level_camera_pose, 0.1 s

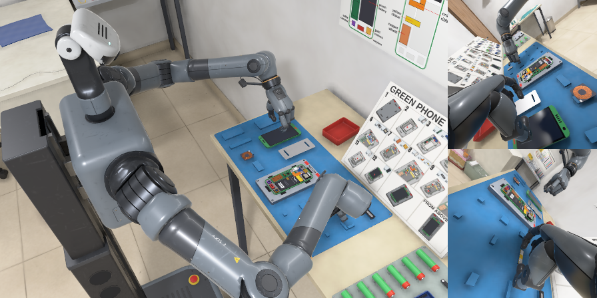R 230 974 730, 21 97 10, -26 -5 96, 19, tips 17 22 107, 26 70 109, 6 44 75, -13 40 66. L 93 895 1041, 0 100 0, -51 0 86, 22, tips 17 -19 108, 26 -73 110, 6 -44 75, -13 -40 67. Base. Camera 981, -7 69 72, 99 11 0
R557743432521597510474495596019t500500500i500500500m500500500r500500500 L523724510500600500449500586022t500500500i500500500m500500500r500500500 B500500500

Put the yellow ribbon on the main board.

R558743433521597510474495596016t501503500i500497500 L523724510500600500449500586023t500501500
